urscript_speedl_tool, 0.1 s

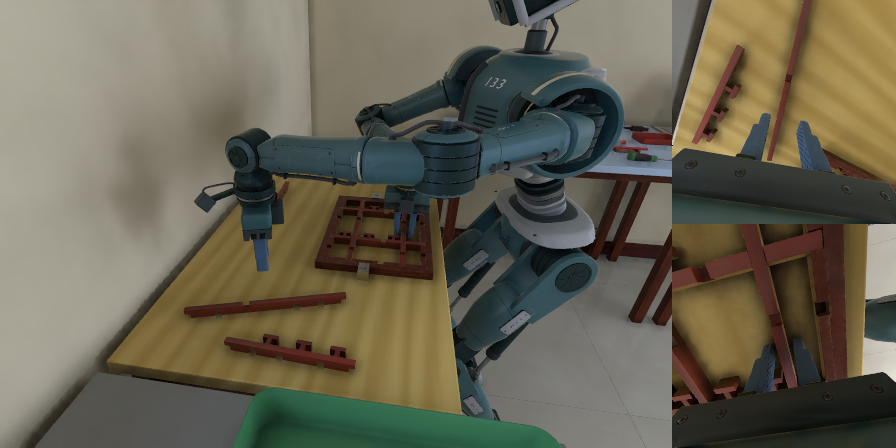R 178 534 879, 0 100 0, 99 0 -17, 25. L -136 423 603, 0 100 0, -14 0 99, 35. Base. Camera 548, 0 50 86, 100 0 0

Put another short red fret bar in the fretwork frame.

speedl(in_tool([0.010, 0.000, -0.059, 0.00, 0.00, 0.00]), a=5) # right
rq_move(197) # right
speedl(in_tool([0.000, 0.000, 0.000, 0.00, 0.00, 0.00]), a=5) # left
rq_move(174) # left
set_base([0.000, 0.000, 0.00])
